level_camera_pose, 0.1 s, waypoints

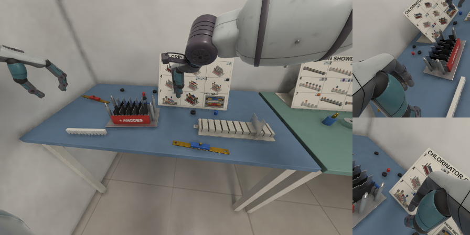R 6 256 477, -7 99 9, -24 -11 97, 2, tips 22 42 153, 24 74 155, 9 55 93. L -506 223 433, 0 100 0, -60 0 -80, 50, tips 22 -23 153, 30 -93 154, 6 -93 154. Camera 428, 0 65 76, 100 0 0
R501564369493599509476489597002t500500500i500500500m500500500 L374556358500600500440500420050t500500500i500500500m500500500

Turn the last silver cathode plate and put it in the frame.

R511564365496599510499490600002m500500499 L373556358500600500441500419051i500501500
